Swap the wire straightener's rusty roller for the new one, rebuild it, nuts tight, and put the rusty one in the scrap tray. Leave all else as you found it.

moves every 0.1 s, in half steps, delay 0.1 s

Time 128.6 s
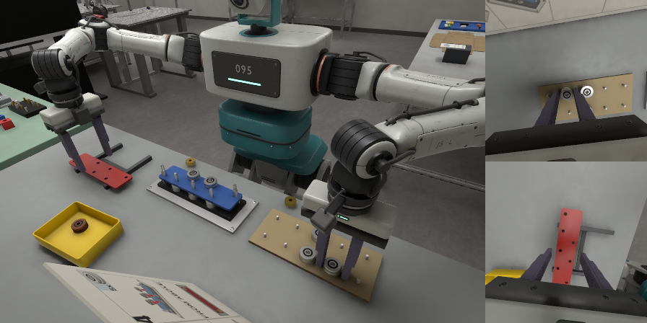C537 R391612406500600500555500583072e382546480 L535620325501600501416500555036e604555352

L498500499500500500464
hold
hold
hold
hold
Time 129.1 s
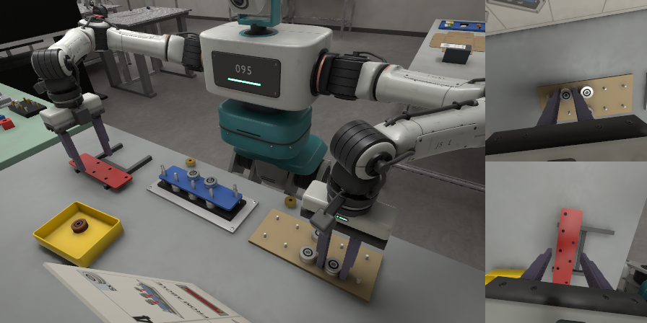C537 R391612406500600500555500583072e382546480 L534620325501600501416500555031e604555352

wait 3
L500478500
L499452502
L491426507e494470500
L478416515e481464493
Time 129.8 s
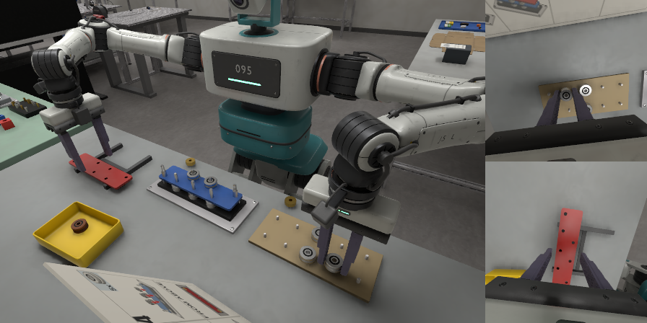C537 R391612406500600500555500583072e382546480 L534615325500600500417500555031e604554352

L452436534
L427466551
L416488559
L412498563e430470476
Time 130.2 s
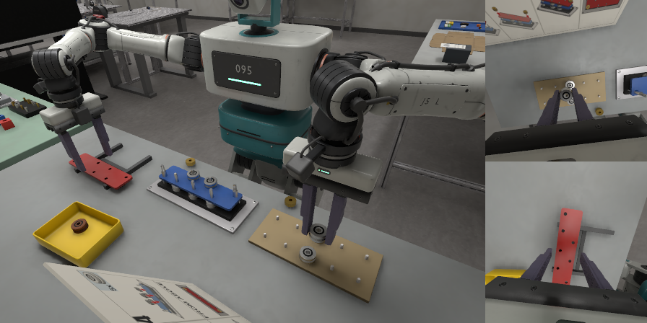C537 R391612406500600500555500583072e382546480 L522602333501600500416501555031e592546347

L412500563
L410498562
L412500563
L413500561e414476491
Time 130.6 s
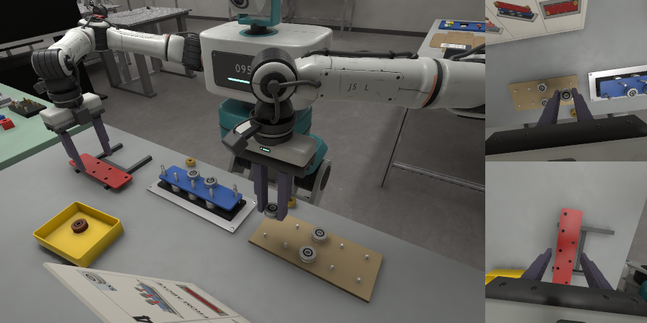C537 R391612406500600500555500583072e382546480 L505602345501600500416501555031e579541343

L412500563e408476497
L412498563e406480503
L410500562e406484507
L413500561e406486514
